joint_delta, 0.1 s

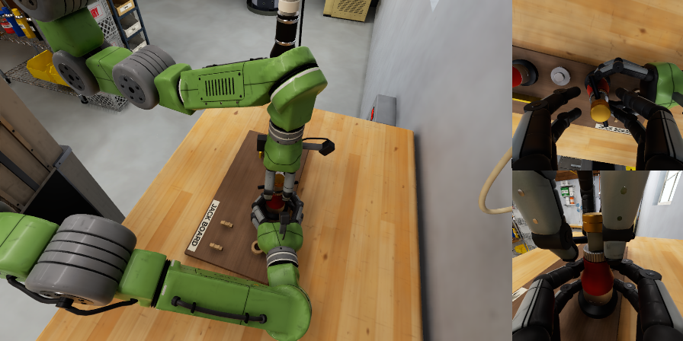R joints 1 4 65 1 115 -114 17, 509 41 65, -12 98 -19, 99 12 1, 24, tips 18 -20 146, 18 20 145, -18 28 145, -18 -28 145. L joints -20 -4 89 27 121 147 -130, 509 42 126, 0 0 -100, -1 -100 0, 50, tips 19 33 147, 18 -33 146, -18 -33 146, -18 33 147. Torso joints 795. Base. Camera 488 -290 589, -5 61 -79, 99 11 2

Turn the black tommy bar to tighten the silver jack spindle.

R501506492498505497497485t500522489i501471487m501468488r501535486 L500504493510486517556499t500500500i500500500m500500500r500500500 B500500500
